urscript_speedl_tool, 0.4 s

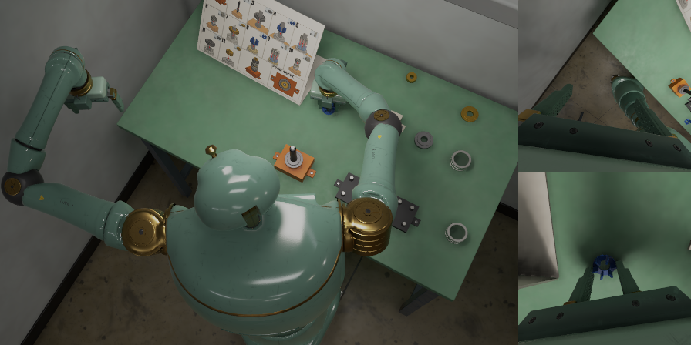R 74 1672 817, 0 100 0, 97 0 -26, 41. L -539 1298 657, 0 100 0, 100 0 0, 110. Base. Camera 2548, -9 94 34, 100 9 0

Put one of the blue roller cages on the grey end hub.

speedl(in_tool([-0.049, -0.014, -0.139, 0.01, 0.01, 0.20]), a=5) # right
rq_move(183) # right
speedl(in_tool([0.000, 0.000, 0.000, 0.00, 0.00, 0.00]), a=5) # left
rq_move(0) # left
set_base([0.000, 0.000, 0.000])
